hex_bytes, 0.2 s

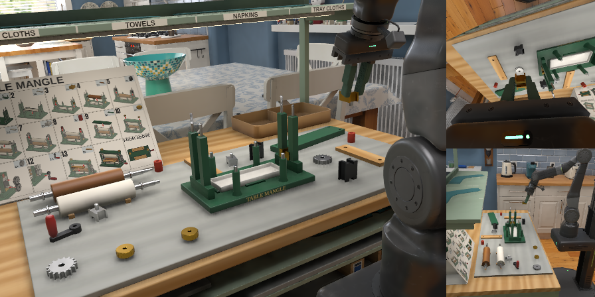R 261 182 871, -10 95 31, -94 1 -34, 22. Base. Camera 1184, -2 32 95, 100 7 0

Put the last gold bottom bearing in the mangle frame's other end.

8159E67657D480A7AEDE5800800800
